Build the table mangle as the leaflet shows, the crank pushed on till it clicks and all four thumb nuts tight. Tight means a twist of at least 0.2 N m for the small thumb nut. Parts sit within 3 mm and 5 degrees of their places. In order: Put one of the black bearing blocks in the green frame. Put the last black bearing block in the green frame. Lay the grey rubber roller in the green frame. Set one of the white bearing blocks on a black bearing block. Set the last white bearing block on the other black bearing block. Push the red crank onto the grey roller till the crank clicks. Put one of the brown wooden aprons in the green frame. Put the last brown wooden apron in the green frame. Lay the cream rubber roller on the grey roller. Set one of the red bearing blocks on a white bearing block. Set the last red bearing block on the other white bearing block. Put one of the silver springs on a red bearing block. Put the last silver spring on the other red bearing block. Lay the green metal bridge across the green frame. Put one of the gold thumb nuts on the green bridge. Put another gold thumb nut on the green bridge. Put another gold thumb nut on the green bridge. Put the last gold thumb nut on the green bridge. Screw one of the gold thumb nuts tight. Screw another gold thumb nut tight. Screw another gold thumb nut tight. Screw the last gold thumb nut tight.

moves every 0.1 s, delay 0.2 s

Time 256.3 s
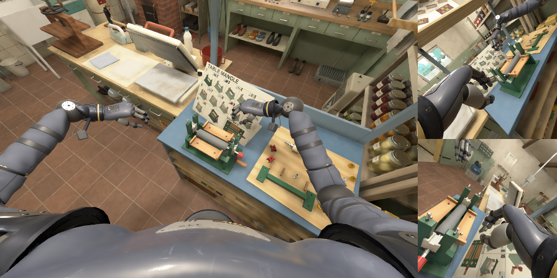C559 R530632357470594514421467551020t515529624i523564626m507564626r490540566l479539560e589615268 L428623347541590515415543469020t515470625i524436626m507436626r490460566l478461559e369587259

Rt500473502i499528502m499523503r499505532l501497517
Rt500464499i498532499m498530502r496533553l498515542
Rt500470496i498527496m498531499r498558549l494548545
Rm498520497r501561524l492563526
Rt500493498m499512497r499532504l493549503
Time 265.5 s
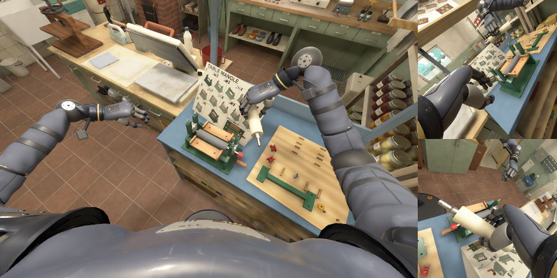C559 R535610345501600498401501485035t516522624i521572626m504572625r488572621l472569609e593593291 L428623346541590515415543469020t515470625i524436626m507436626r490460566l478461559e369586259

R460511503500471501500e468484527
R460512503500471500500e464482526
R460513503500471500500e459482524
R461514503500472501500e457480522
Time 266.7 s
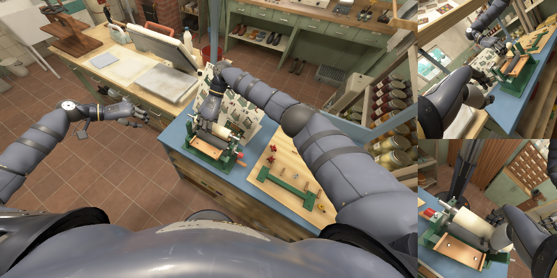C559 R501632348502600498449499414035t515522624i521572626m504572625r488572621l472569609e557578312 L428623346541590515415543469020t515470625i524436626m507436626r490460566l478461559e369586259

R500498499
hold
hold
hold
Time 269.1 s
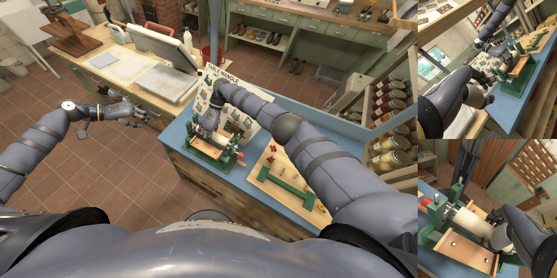C559 R501648348503600498448500415036t515522624i521572626m505572626r488572621l473569609e553584309 L428623346541590515415543469020t515470625i524436626m507436626r490460566l478461559e369587259

R500499499t500519496i499489498m500494499r500498500l500499500
Rt499500500i500499500m500499500r500500501l500501500
R500498500t500499500i500502500m500502500r500502500l500502500
Rt500498500i500503500m500503500r500503500l500504500
R500494500t500498500i500504500m500504500r500504499l500505500
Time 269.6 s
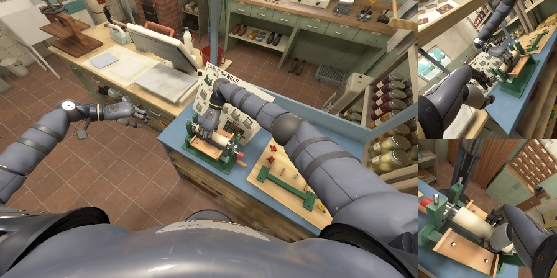C559 R501648348503600498448500415039t515519625i521573626m504573626r488573622l473569609e553584309 L428623347541590515415543469020t515470625i524436626m507436626r490460566l478461559e369587259

R500486499t500492500i500507500m500507500r500508500l500512500
R502476499t500491500l500512500
R503464500500501500500t500494499m500504499e516487505
R511460500501504500500t500499499e527486504
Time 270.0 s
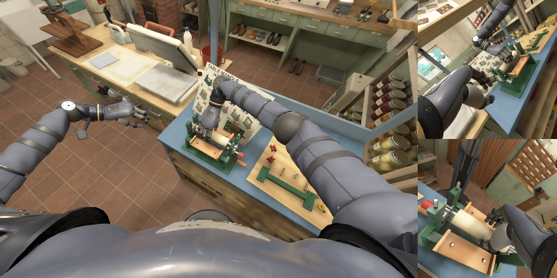C559 R501642348503600498448500415052t515513625i521580626m504580626r488581622l473580610e555583310 L428623347541590515415543469020t515470625i524436626m507436626r490460566l478461559e369587259

R526465499501509500500t500501500
R540474499501513501500
R548482499501515501500
R550490499501516501500
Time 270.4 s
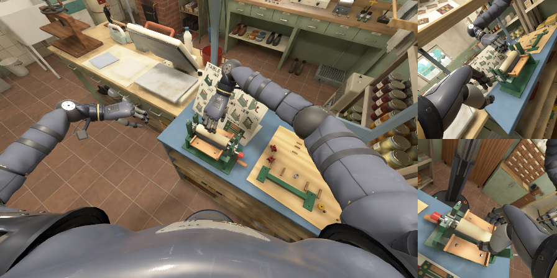C559 R512627348502600501438502422055t515512624i521581626m504581625r488582622l473584609e573579309 L428623347541590515415543469020t515470625i524436626m507436626r490460566l478461559e369587259

R550496499502517501500
R550502499502517500500e546500475
R549508499502516500500e541500474
R548514499502516501500e536503473
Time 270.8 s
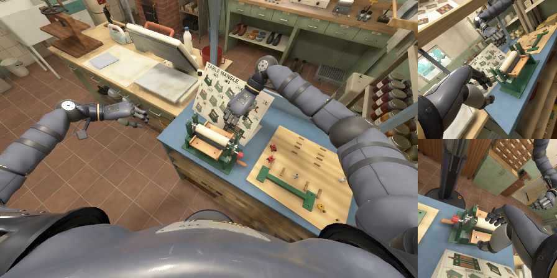C559 R534624347502600503420503440054t515512625i521581626m504581625r488582622l473584609e594579299 L428623347541590515415543469020t515470625i524436626m507436626r490460566l478461559e369587259

R547520499501516501500e531504472
R545524500501515500500
R543528500502514500500
R540531499502513500500
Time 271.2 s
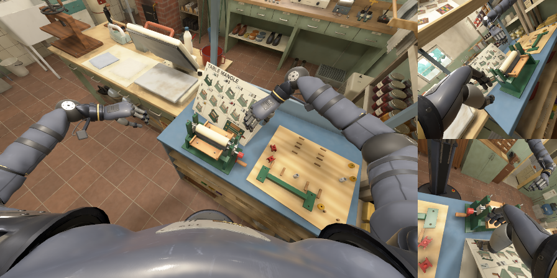C559 R555632347502600505408504462054t515512625i521581626m504581625r488582622l473584609e608581287 L428623347541590515415543469020t515470625i524436626m507436626r490460566l478461559e369586259

R537534499502512500500
R535536499502511501500
R535538499502511500500
R534538500501511500500
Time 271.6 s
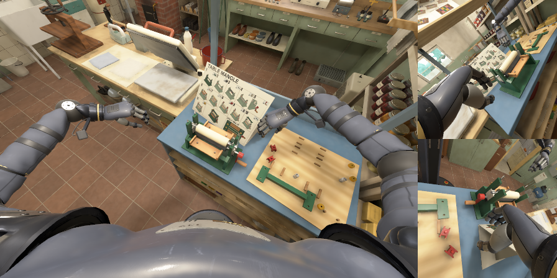C559 R572647347502600507402503480054t515512625i521581626m504581625r488582622l473584609e613585277 L428623347541590515415543469020t515470625i524436626m507436626r490460566l478461559e369587259

R532537500501511500500
R523533499502508500500
R512526499501504500500
R503516500
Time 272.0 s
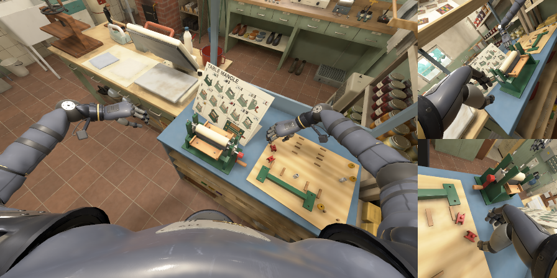C559 R585664346503600509400503495054t515512625i521581626m504581625r488582622l473584609e613590273 L428623347541590515415543469020t515470625i524436626m507436626r490460566l478461559e369587259

R500507500
R500501500e501497501
hold
hold
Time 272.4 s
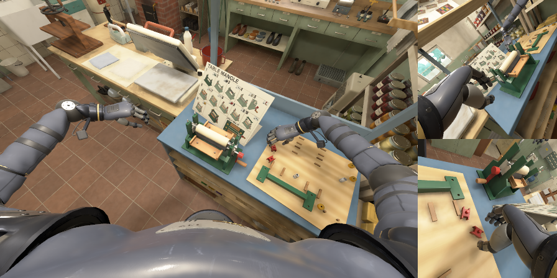C559 R586668346503600508400503496054t515512625i521581626m504581625r488582622l473584609e612591274 L428623347541590515415543469020t515470625i524436626m507436626r490460566l478461559e369586259

hold
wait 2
R499500500
hold
hold
